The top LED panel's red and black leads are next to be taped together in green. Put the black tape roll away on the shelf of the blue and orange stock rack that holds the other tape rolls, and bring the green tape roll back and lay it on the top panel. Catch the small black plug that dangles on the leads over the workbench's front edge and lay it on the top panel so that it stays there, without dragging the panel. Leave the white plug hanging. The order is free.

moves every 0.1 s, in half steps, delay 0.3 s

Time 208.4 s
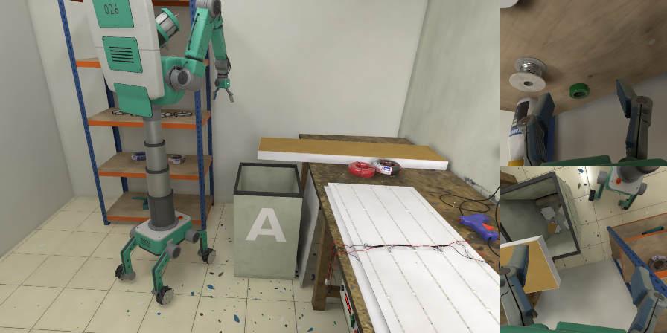C525 R462598708500600500414500552116e450473661 L339532861526586544414500551080e264519784

L528496527500510502500e556502515
L513496512
hold
hold
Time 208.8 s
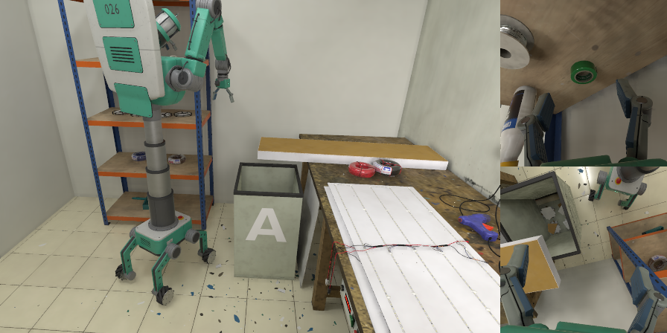C525 R462598708500600500414500552116e450473661 L351532873531587539421500561080e282517790

hold
hold
hold
L504508501502500500487
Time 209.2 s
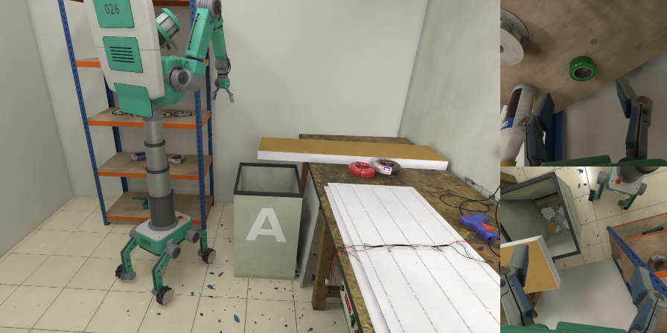C525 R462598708500600500414500552116e450473661 L351532874531587539422500562080e286517791

L507520505
L512534510500500498500
L515542513
L515544513
L512540510
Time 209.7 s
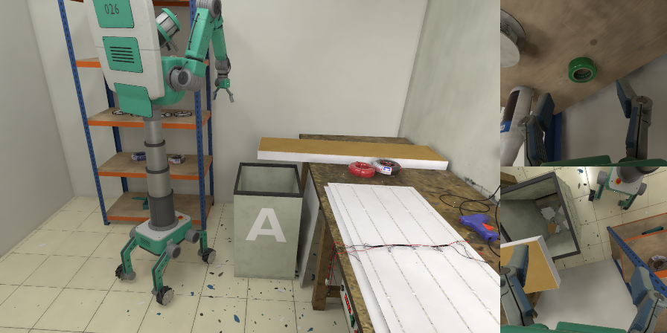C525 R462598708500600500414500552116e450473661 L352534875531587540422499562080e285518792

L509530506
L507522503
L504510499
hold
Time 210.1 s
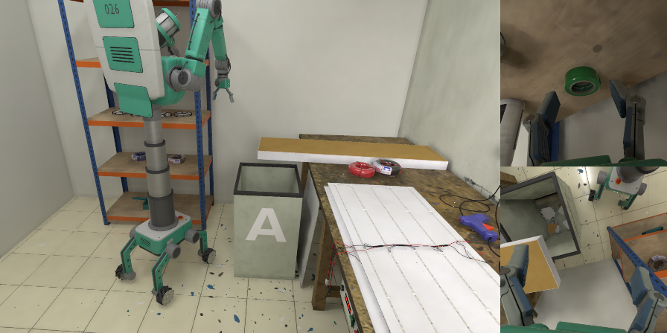C525 R462598708500600500414500552116e450473661 L355544879531587539422500562067e287522794

hold
L501496494502500500460
L501496496502500500460
L501496496500500500460
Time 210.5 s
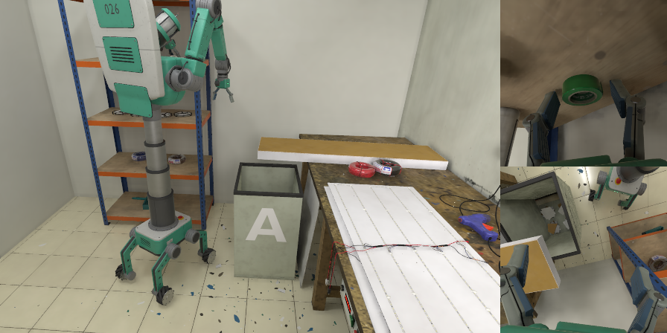C525 R462598708500600500414500552116e450473661 L356548880531587539422500562067e287523794

L501496496500500500460
L501496496500500500490
L499496496500500500490
L499496496500500500490
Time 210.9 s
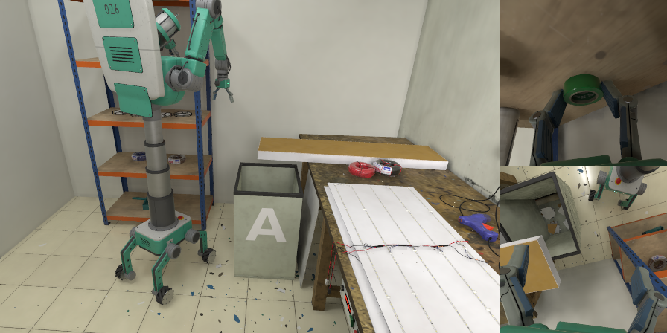C525 R462598708500600500414500552116e450473661 L356547880532586539422500562048e287523794

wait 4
L500480492
L502460487
L501434475e515480493
L502424459e508476490
